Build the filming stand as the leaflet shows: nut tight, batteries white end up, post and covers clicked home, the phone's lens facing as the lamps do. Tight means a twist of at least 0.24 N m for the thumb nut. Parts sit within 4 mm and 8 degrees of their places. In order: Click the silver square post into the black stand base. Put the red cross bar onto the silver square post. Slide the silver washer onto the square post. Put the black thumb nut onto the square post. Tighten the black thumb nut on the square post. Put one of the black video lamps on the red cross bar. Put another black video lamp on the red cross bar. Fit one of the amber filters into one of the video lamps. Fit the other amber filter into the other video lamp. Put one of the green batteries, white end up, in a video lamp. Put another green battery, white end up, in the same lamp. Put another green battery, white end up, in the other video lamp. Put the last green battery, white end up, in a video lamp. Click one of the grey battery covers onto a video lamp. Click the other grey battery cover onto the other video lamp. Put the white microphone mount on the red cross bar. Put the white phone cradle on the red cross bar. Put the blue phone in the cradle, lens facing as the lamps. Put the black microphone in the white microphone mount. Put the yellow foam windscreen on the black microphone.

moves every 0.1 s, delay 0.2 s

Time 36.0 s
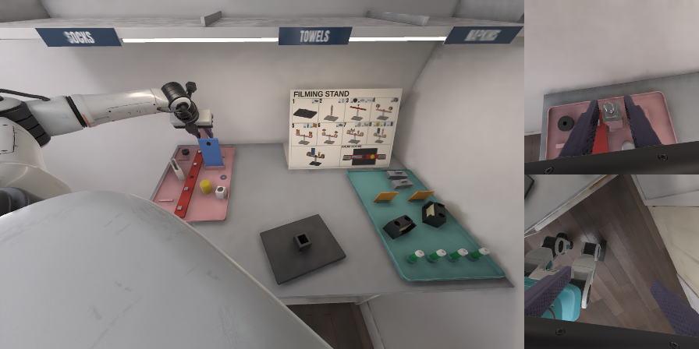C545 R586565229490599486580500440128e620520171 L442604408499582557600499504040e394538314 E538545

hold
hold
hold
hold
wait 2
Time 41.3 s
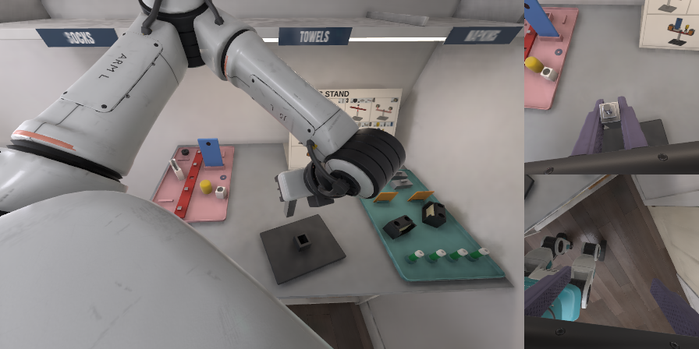C545 R586566229490599486580500440128e620520171 L519589321485582555596499529021e476506329 E538545

L511501479
L510505481
L509508483500500500500
L506505490
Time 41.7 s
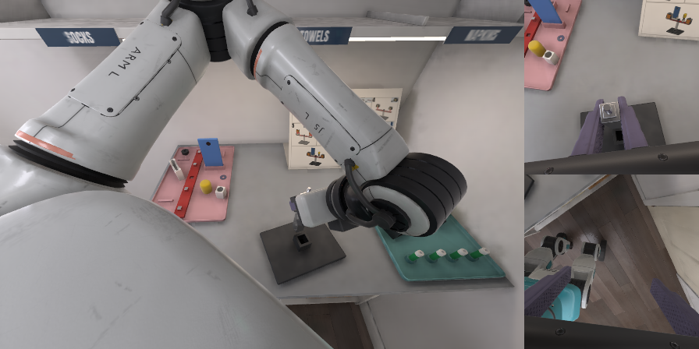C545 R586565229490599486580500440128e620520171 L524589311482582555595499533021e487503322 E538545

hold
L500500500
hold
hold
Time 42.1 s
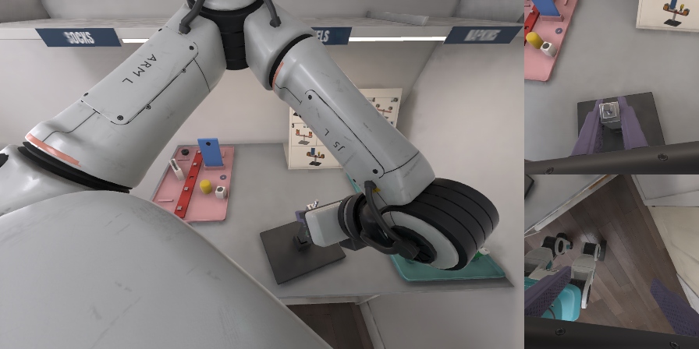C545 R586566229490599486580500440128e620520171 L527591306482582555594499533021e493505319 E538545

L501501500
L501502501
L501504501
L501504501
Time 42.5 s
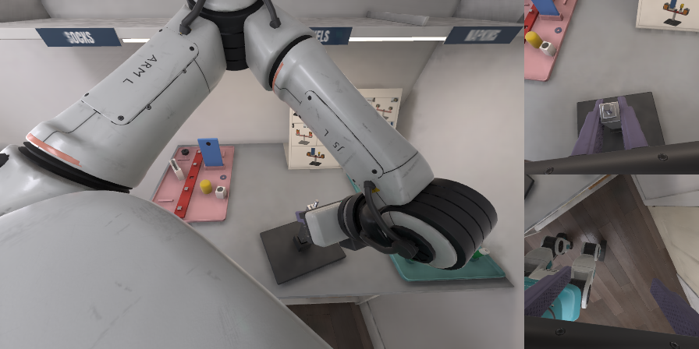C545 R586565229490599486580500440128e620520171 L527592306482582555595499533021e493505319 E538545

L501504501
L501503501
L501502500
hold
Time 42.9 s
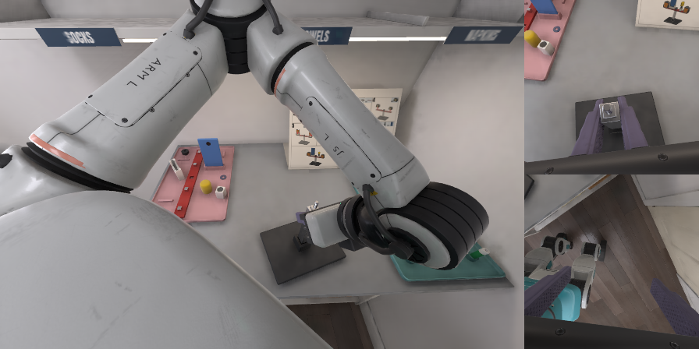C545 R586565229490599486580500440128e620520171 L527594306482582555594499533021e493506319 E538545

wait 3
L500501500
L500502500
L501503501
L501504501
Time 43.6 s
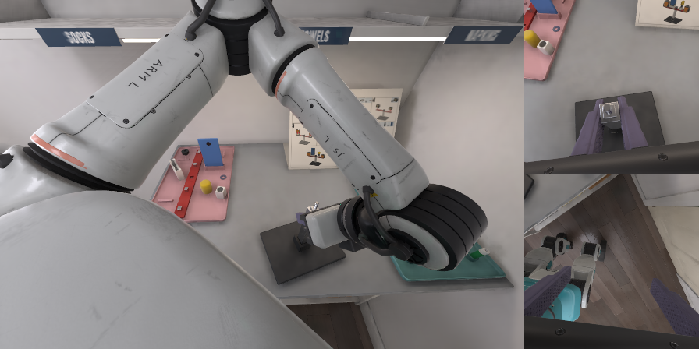C545 R586565229490599486580500440128e621520171 L527594306482582555595499533021e494506319 E538545

L500503501
L500503500
L500503500
L500503500
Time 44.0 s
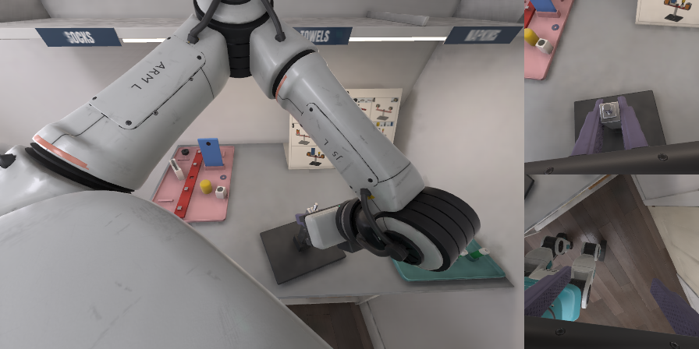C545 R586565229490599486580500440128e621520171 L527596307482582554595499533021e494507319 E538545

L500503501
L501503501
L501503501
L500503501
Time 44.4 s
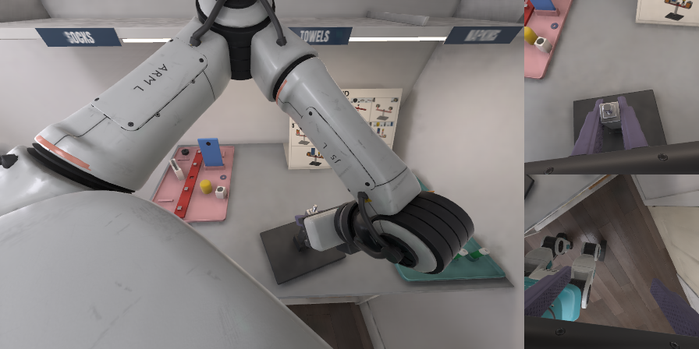C545 R586565229490599486580500440128e621520171 L527597307482582554595499532021e494508319 E538545

L500504501
L500504501
L500504500
L500504500
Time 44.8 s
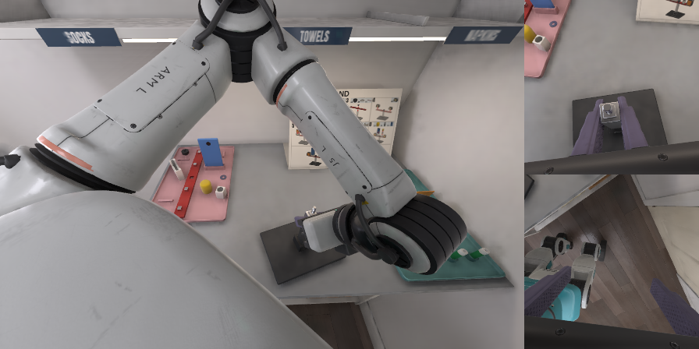C545 R586565229490599486580500440128e621520171 L527599307482582554595499533021e495509320 E538545

L500505500
L500505501
L500505501
L501505501
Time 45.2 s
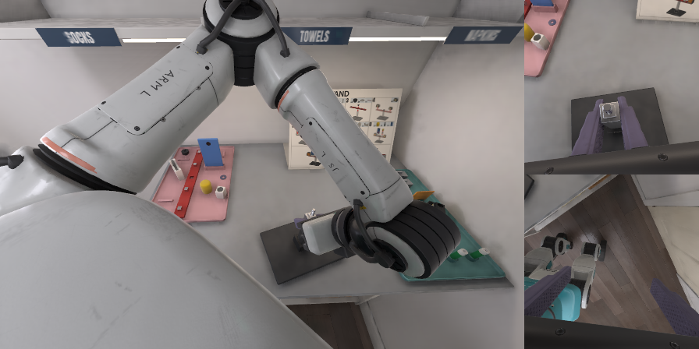C545 R586565229490599486580500440128e620520171 L527601306482582554595499533021e496510319 E538545

L500500500
hold
hold
hold
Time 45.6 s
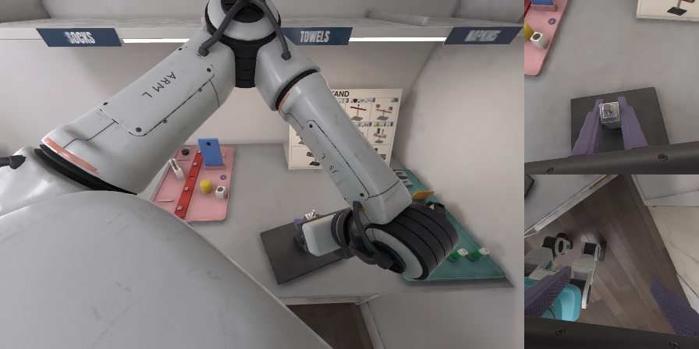C545 R586566229490599486580500440128e620520171 L527601306482582554595499533021e496510319 E538545

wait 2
L501499501
L500500501
hold
L500501501
L500502501
hold
L500503502
hold
L500504502
hold
L500505502
L499505502
L499506502
L500507502
L500508502
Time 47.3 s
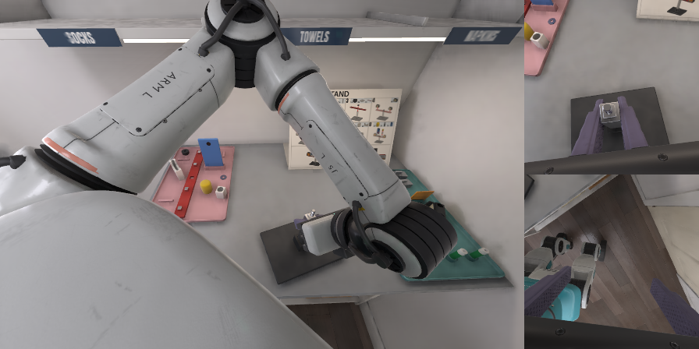C545 R586566229490599487580500440128e621520171 L527601307482582554595499533021e496511320 E538545

L500500501
hold
hold
hold
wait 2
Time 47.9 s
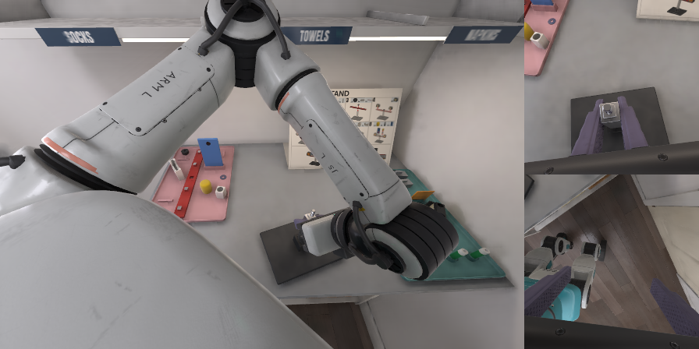C545 R586565229490599486580500440128e620520171 L527601306482582554595499533021e496510320 E538545

L500500502
hold
hold
L500499502
L500498502
L501498502
L501497502
L501496502
L500500500
L500500501
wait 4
L501500502500500500528
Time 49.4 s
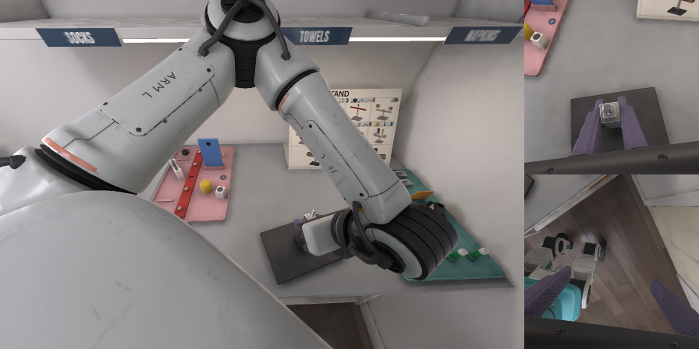C545 R586565229490599486580500440128e621520171 L527601306482582554594499533021e496511320 E538545

hold
hold
hold
hold
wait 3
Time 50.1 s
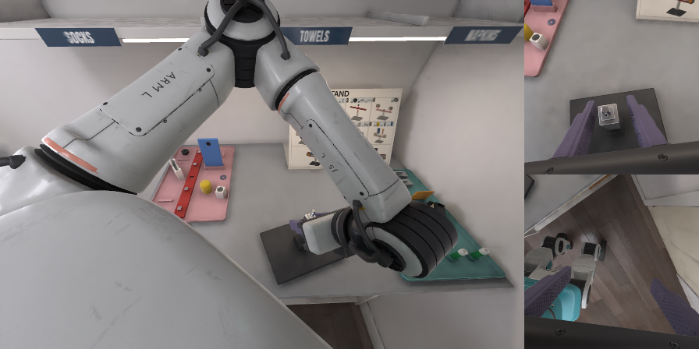C545 R586565229490599486580500440128e620520171 L527601307482582554594499533049e496511320 E538545

hold
L501491496
L503482492
L503478491
L502476493
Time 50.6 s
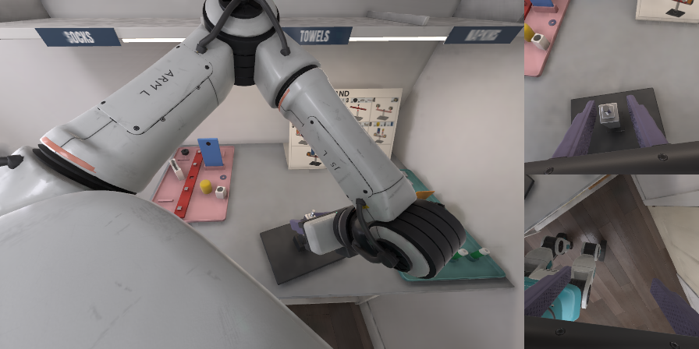C545 R586565229490599486580500440128e620520171 L528599306482582554594499533049e496510319 E538545

L501471495499500500500
L500467498497500499500e485476496
L498466499496500499500e479470495
L497468498496501498500
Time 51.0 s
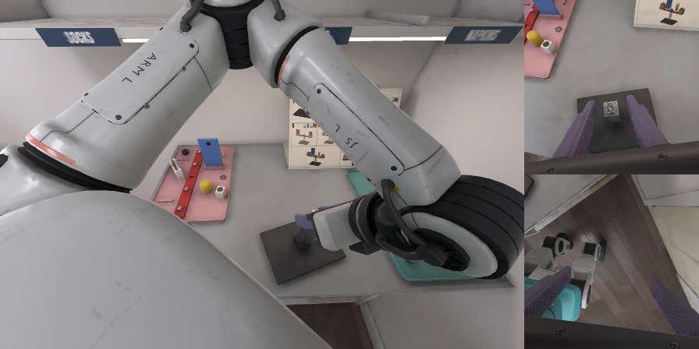C545 R586566229490599486580500440128e620520171 L529587303483583553595499532049e494504318 E538545

L496480499496501498500
L492493502496501499500
L486499505497502500500
L479500509497502500500
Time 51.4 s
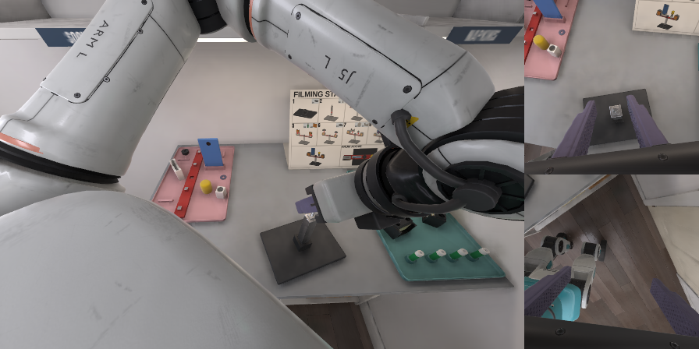C545 R586565229490599486580500440128e621520171 L527576303486586548595498531049e485495318 E538545

L472500513497502499500
L466501517497502499500e456503516
L461502522497502500500
L459503525497502500500
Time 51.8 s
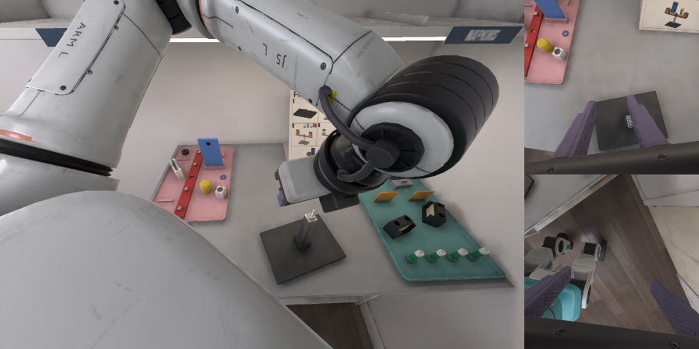C545 R586565229490599486580500440128e620520171 L517576307489589544596498528049e473496324 E538545

L457502526498502500500
L454500525498502500500e432519504
L454500523497502500500
L456502522497502500500
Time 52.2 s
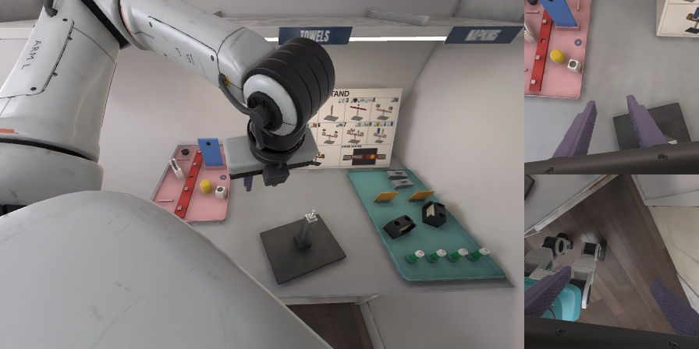C545 R586565229490599486580500440128e620520171 L498577318491591541597498524049e447501330 E538545

L460502522497502500500
L465501521497502500500
L465504520497502501500
L464508519497503501500
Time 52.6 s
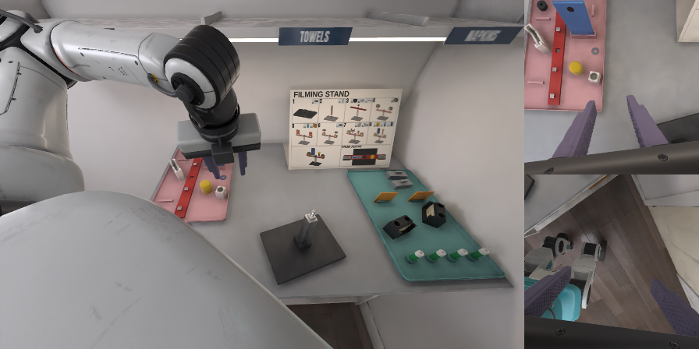C545 R586566229490599486580500440128e621520171 L480578327494593536598498521049e416515327 E538545

L464511518497503500500
L464512517497503500500
L466514517496503500500
L468517518496503501500
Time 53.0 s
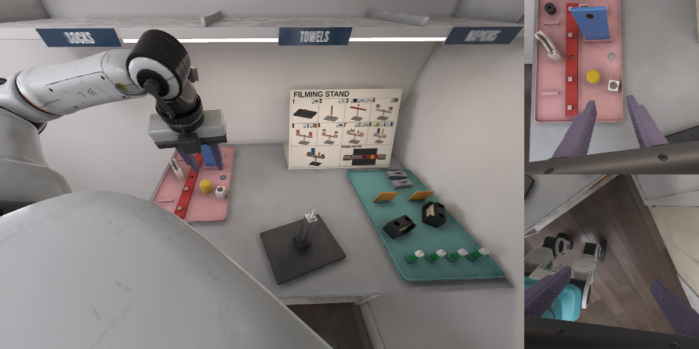C545 R586566229490599486580500440128e621520171 L464582335497595531599498516049e396532316 E538545

L470518518497503501500e485525475
L473518518497502500500
L476516519497502500500
L477515519497503500500
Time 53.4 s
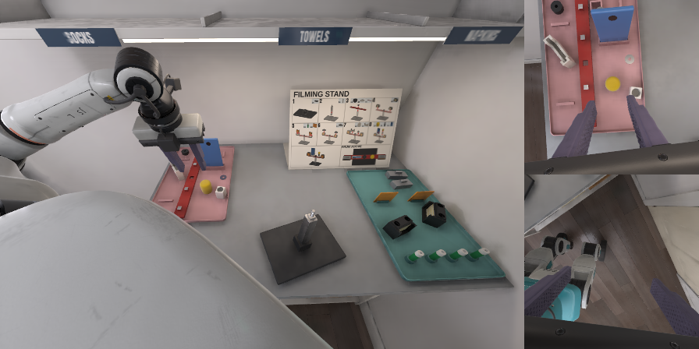C545 R586566229490599486580500440128e620520171 L450589343498597525599499511049e386545303 E538545

L481515518496502500500
L484516518494501500500
L487518518493501500500
L489519518493501500500
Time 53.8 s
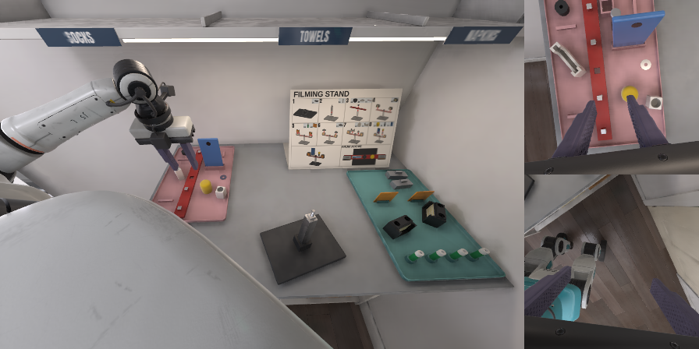C545 R586565229490599486580500440128e621520171 L441596351500598518600499508049e383549297 E538545

L490517518493501500500
L491515518494501500503
L492515517495501500500
L493513515495501500500
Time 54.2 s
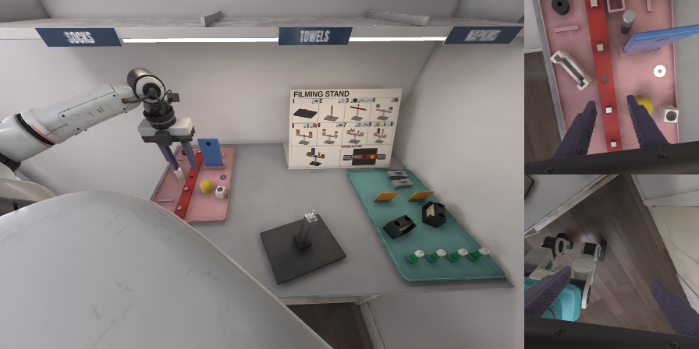C545 R586565229490599486580500440128e620520171 L436604359500600507600499506049e385546300 E538545

L495507508497501499496
L498502503
hold
L501499500501500501505
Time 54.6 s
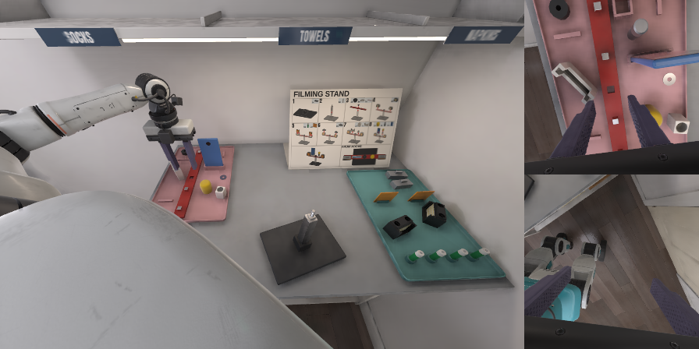C545 R586565229490599486580500440128e620520171 L433608364501600500600499505052e387543305 E538545

L501500500500500501514
L500500500
hold
hold
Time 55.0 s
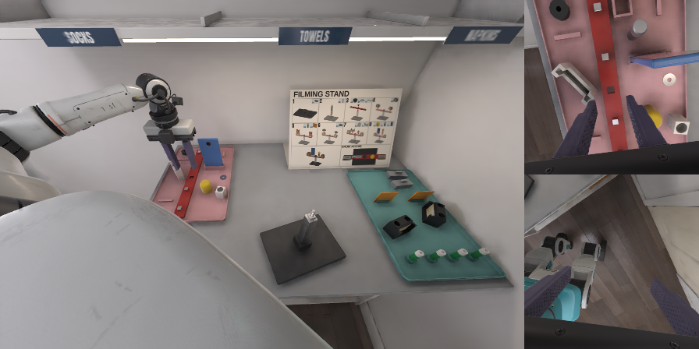C545 R586566229490599486580500440128e620520171 L433608364500600501600499505047e387543305 E538545

L500500500500500499494
hold
hold
hold
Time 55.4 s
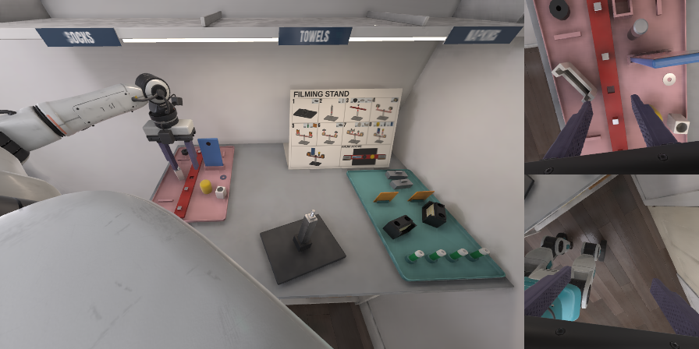C545 R586566229490599486580500440128e620520171 L433608364501600501600499505062e387543305 E538545

hold
hold
L500503495500500501515e498506496
L500506490
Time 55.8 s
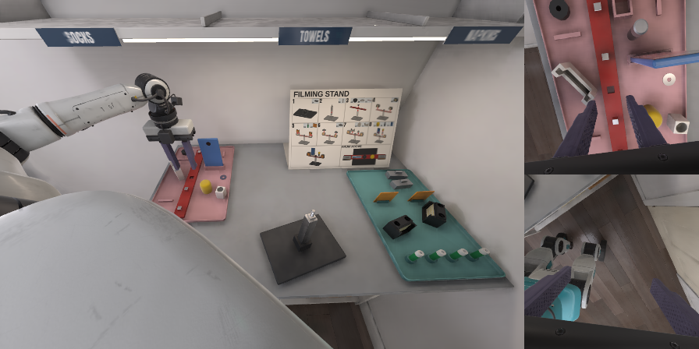C545 R586565229490599486580500440128e620520171 L433608364501600501600499505047e387543305 E538545

L500508489
L500510489
L501513493500500500503
L500514497500499500485
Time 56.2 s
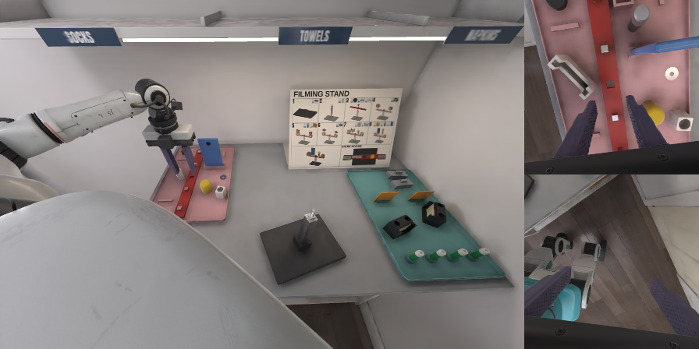C545 R586565229490599486580500440128e620520171 L433611360500600501600500505058e386545303 E538545

L500514498
L500514498
L499514498
L499512498
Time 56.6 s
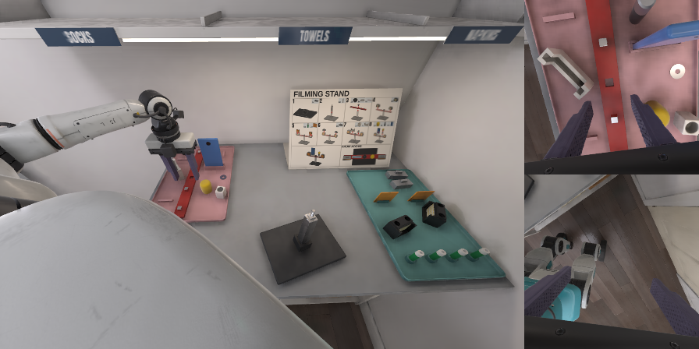C545 R586565229490599486580500440128e620520171 L434617358500600501600500506050e386546301 E538545

L499507499
hold
hold
hold
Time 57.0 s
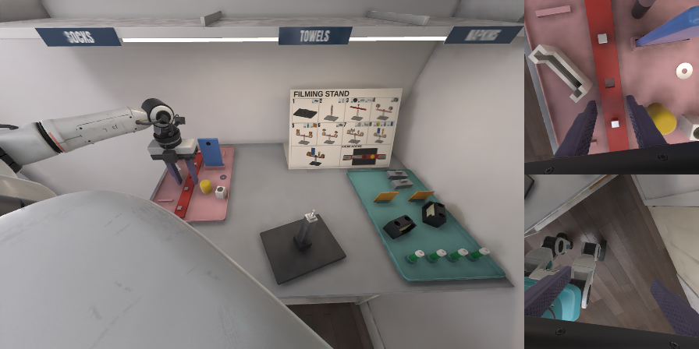C545 R586565229490599486580500440128e620520171 L433621358500600501600500506047e385546301 E538545

L500501500
L500502501
L500503501
L500503501
L500503500
L500502500
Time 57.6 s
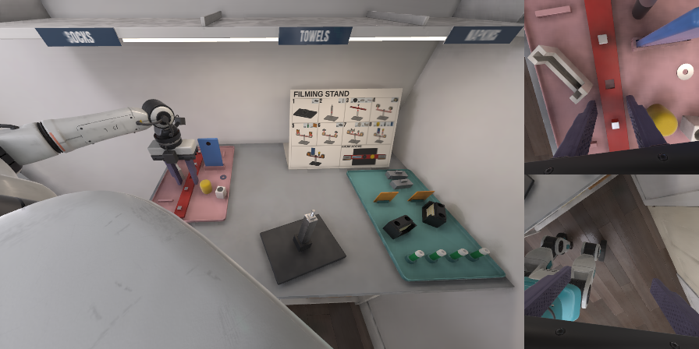C545 R586565229490599486580500440128e620520171 L433622358500600501600500506047e385545301 E538545

L500502501
L500502501
L500502501
L500502501
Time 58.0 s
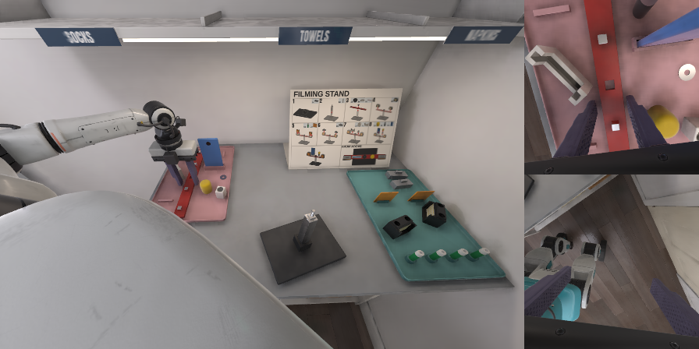C545 R586565229490599486580500440128e620520171 L433623358500600501600500506047e386545302 E538545

L500503501
L500503500
L500503500
L500503500
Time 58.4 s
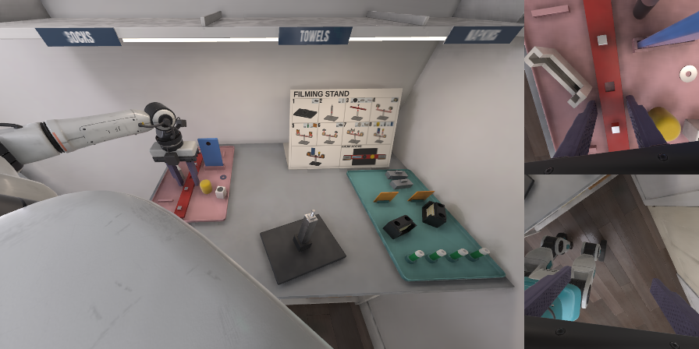C545 R586565229490599486580500440128e620520171 L433624359500600501600500506047e386545302 E538545

L500500500
hold
hold
hold
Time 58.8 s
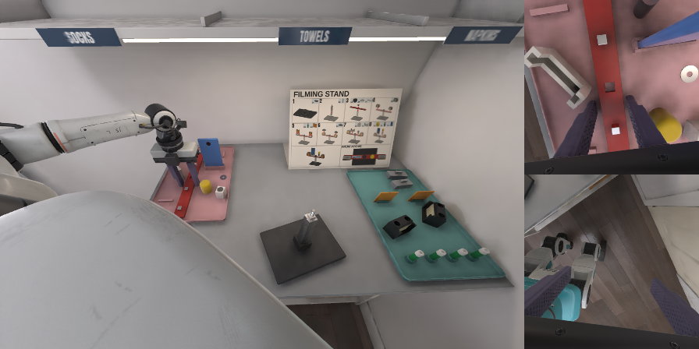C545 R586565229490599486580500440128e620520171 L433625359501600501600499506047e386545302 E538545

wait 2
L500500500500500500460
L500500501500500500460
L500500501500500500460
hold
L500500500500500500461
hold
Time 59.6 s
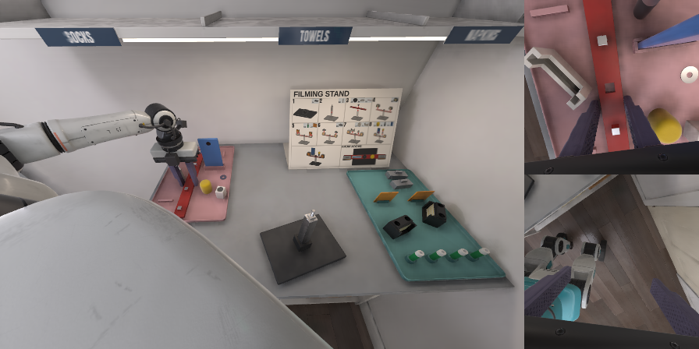C545 R586565229490599486580500440128e620520171 L433625359500600501600499506035e386545302 E538545

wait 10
L500495499
L500489499
L501484500
L501481499
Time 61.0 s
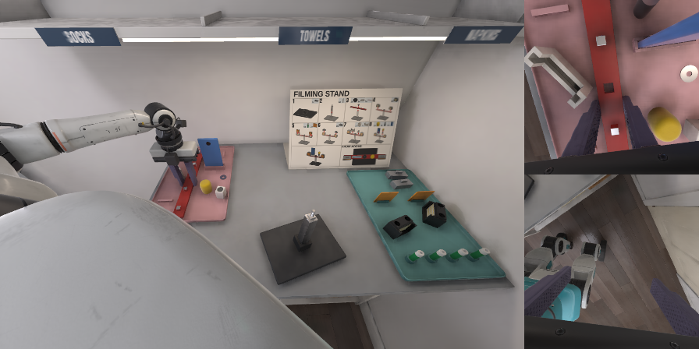C545 R586565229490599486580500440128e621520171 L433624358501600500600499506035e386545302 E538545

L500480500
L499481501
L499483501
L500484501
